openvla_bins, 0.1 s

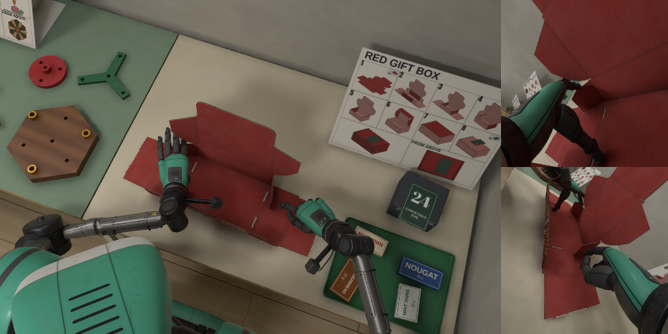R 128 144 1226, -16 24 96, -58 -81 11, 0, tips 33 78 95, 29 110 121, 5 40 64, -10 37 59, -22 38 54. L -183 -6 1291, -6 -8 100, 7 99 8, 96, tips 15 31 113, 21 -116 120, 4 -155 101, -17 -145 98, -39 -123 85. Base. Camera 1226, 2 -40 -92

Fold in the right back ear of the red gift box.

119 123 131 128 128 128 0 128 128 128 128 128 128 128 128 128 128 128 128 128 128 128 128 128 128 128 128 128 255 128 128 128 128 128 128 128 128 128 128 128 128 128 128 128 128 128 128
